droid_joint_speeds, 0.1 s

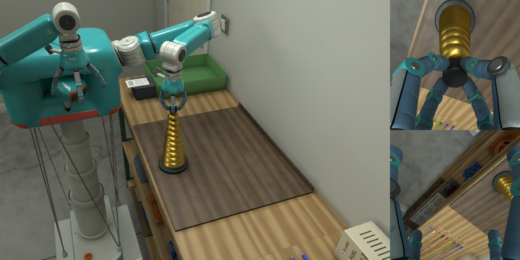R joints 112 16 -50 74 106 -115 0, 352 51 450, 0 0 -100, 0 100 0, 126, tips 0 -73 123, 72 0 123, 0 72 123, -72 0 123. L joints 84 102 -68 134 -69 88 -148, 302 365 289, 0 0 -100, -95 31 0, 22, tips 0 17 123, 17 0 123, 0 -18 123, -18 0 123. Torso joints 532. Base. Camera 1346 36 998, -75 30 -60, 35 94 3

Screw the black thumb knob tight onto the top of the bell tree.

[0.01, -0.01, 0.00, -0.02, 0.00, 0.00, -0.01, 0.00, 0.000, 0.000, 0.000, 0.000, 0.000, 0.000, 0.000, 0.000, 0.000, 0.000, 0.000, 0.000, 0.06, 0.00, -0.07, -0.01, 0.00, 0.00, -0.41, 0.94, 0.000, -0.010, 0.000, -0.011, 0.000, 0.000, 0.000, 0.001, -0.010, 0.010, 0.000, -0.010, -0.002, 0.000, 0.000, 0.00]
